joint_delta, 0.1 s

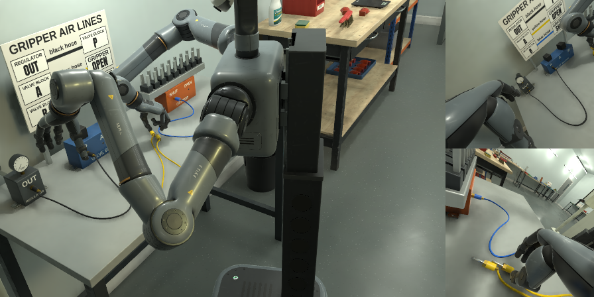R joints 85 59 -99 92 -75 101 20, 436 -219 910, 5 -8 -100, -89 -46 0, 26, tips 16 26 123, 25 68 124, 6 67 124, -13 40 67. L joints 14 62 21 136 80 -99 18, 457 299 1138, 0 0 -100, -91 42 0, 96, tips 17 13 122, 29 -106 123, 6 -107 125, -18 -107 121. Torso joints 653. Base. Camera -122 1115 1687, 19 -83 -53, -98 -19 -6

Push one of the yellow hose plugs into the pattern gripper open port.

R495493493505474491474501t500499500i500499500m500500500r500500500 B500500500
